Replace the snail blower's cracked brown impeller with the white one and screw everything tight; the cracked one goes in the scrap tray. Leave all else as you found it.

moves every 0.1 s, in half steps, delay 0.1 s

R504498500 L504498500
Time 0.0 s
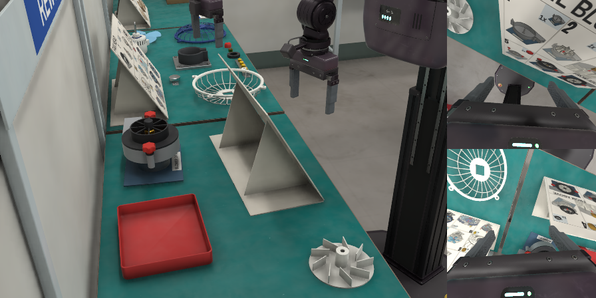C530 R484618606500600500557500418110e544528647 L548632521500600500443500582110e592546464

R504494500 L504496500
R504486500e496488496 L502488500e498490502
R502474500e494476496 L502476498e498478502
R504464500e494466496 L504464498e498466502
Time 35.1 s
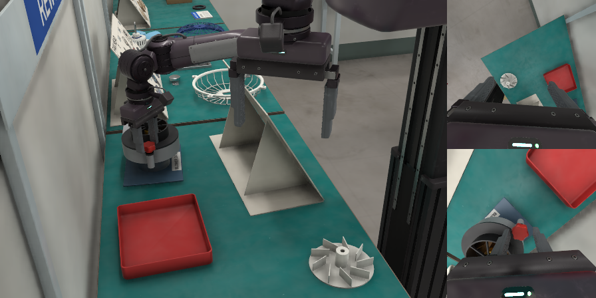C530 R445659525500600499432500427045e532594534 L517584402500600500406500534110e568499352

R502498499502606501500
R502500501501606502500
R501498502500604500500
R501498502500606500500
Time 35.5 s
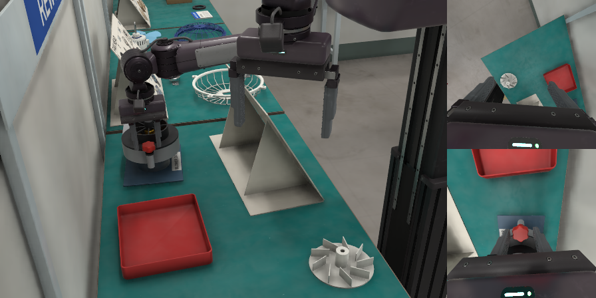C530 R445660525500600500401500489045e535595531 L517584402500600500406500534110e568499352

R502500501502606501500
R504500499502606499500
R502498499500606500500
R501498502501604502500
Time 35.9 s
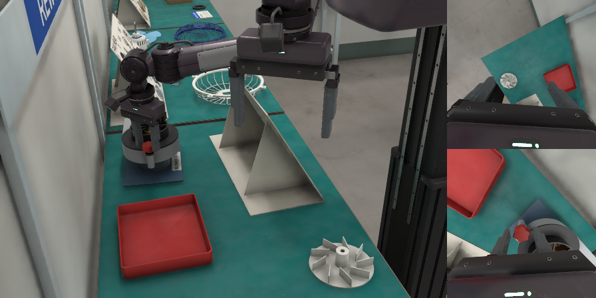C530 R445659525501600500431501572045e535594528 L517584402500600500406500534110e568499352

R501500502502606499500e489498493
R501500502502606499500e478494484
R501498504500606500500e465486467
R501498502500598500500e455480455
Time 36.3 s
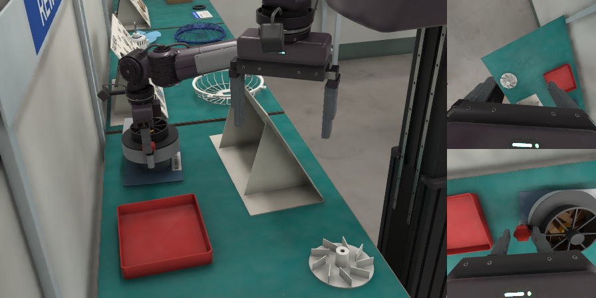C530 R445660525500600500495500600045e533594526 L517584402500600500406500534110e568499352

R502498501502560499500
R502498499502520499500
hold
R503498503500498500460
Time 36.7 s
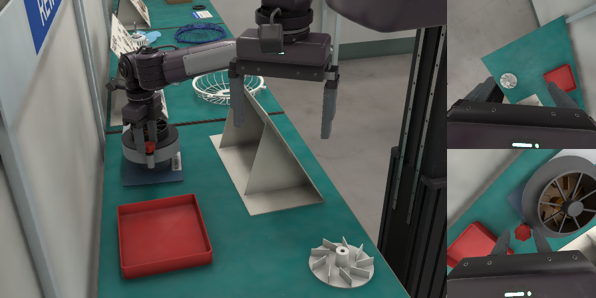C530 R445660525500600500541500591045e528592520 L517584401500600500406500534110e569499352

R503500503500500500460
R502500501500500500460
hold
R500498500500498500462
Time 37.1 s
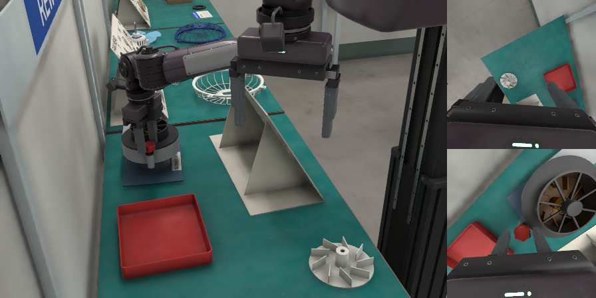C530 R446660525500600500541499591035e528592520 L517584402500600500406500534110e568499352

hold
hold
hold
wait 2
R499498498498456501500
